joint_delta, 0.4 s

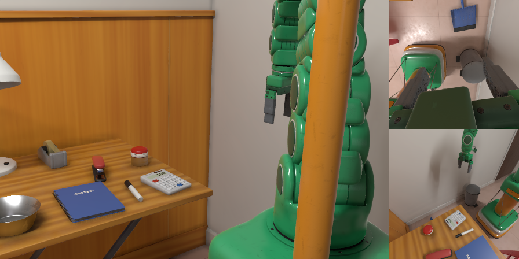R joints 39 7 0 28 0 16 -50, 457 -322 251, 3 0 -100, 18 -98 0, 94. Camera -405 638 584, 77 -58 -29, -60 -80 2

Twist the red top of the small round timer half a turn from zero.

R402524503474518505504500
